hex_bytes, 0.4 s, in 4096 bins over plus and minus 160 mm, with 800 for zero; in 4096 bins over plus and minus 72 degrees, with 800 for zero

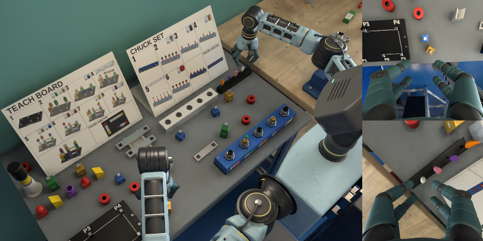R 272 1025 1036, 0 100 -1, -100 0 -4, 33, tips 19 -25 131, 19 24 131, -19 24 131, -19 -24 131. L -64 929 380, 0 100 0, 81 0 59, 44, tips 19 30 131, 19 -30 131, -19 -29 131, -19 30 131. Base. Camera 1119, 0 82 57, 100 0 0

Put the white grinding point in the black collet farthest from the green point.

7F67FB809800800800B478008008008008008008008008008008008007FC8007FF8008008009B0800800800800800800800800800800800800800800800
